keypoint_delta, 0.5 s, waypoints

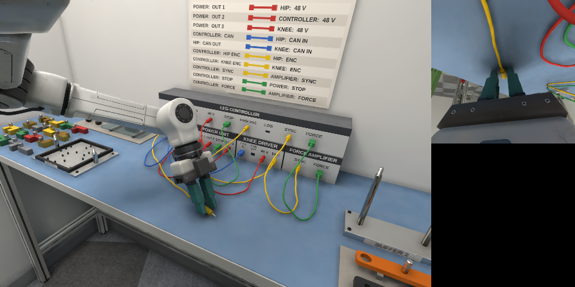R -6 389 459, 34 86 -37, 74 0 68, 23. Base. Camera 407, 2 44 90, 100 -4 0

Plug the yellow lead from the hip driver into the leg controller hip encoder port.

R501500500516499516482499485 B500500500
